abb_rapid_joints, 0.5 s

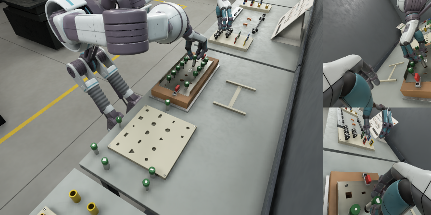R joints 140 16 -105 127 60 -52 71, 495 214 958, 2 2 -100, 57 82 3, 13, tips 22 40 153, 34 74 155, 9 74 154. L joints 147 111 -107 119 -54 52 133, 523 484 1029, 29 -29 -91, -64 65 -41, 50, tips 21 -23 154, 30 -93 154, 6 -93 154. Torso joints 373. Base. Camera 925 -699 1567, -41 57 -71, 82 58 0
T_ROB_R: MoveAbsJ [139.6,16.1,-105.4,126.9,59.9,-52.4,70.6], vmax, fine, tool0;
T_ROB_R: g_MoveTo 13.5;
T_ROB_R: Set_thumb [22.1,40.0,152.8];
T_ROB_R: Set_index [34.4,74.3,154.6];
T_ROB_R: Set_middle [8.9,73.5,153.9];
T_ROB_L: MoveAbsJ [147.0,110.7,-106.8,118.8,-53.6,52.5,132.7], vmax, fine, tool0;
T_ROB_L: g_MoveTo 49.7;
T_ROB_L: Set_thumb [20.6,-23.2,153.5];
T_ROB_L: Set_index [30.1,-93.2,154.4];
T_ROB_L: Set_middle [6.1,-93.4,154.2];
Set_torso [373.3];
Set_base [0.0,0.0,0.0];

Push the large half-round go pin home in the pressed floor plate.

T_ROB_R: MoveAbsJ [140.1,15.4,-106.3,126.0,61.9,-51.5,69.1], vmax, fine, tool0;
T_ROB_R: g_MoveTo 0.0;
T_ROB_R: Set_thumb [24.7,55.7,148.7];
T_ROB_R: Set_index [32.3,64.7,151.5];
T_ROB_R: Set_middle [8.7,67.1,151.1];
T_ROB_L: MoveAbsJ [147.0,110.7,-106.7,118.9,-53.7,52.5,132.8], vmax, fine, tool0;
T_ROB_L: g_MoveTo 49.4;
T_ROB_L: Set_thumb [20.8,-23.1,153.5];
Set_base [0.0,0.1,0.0];
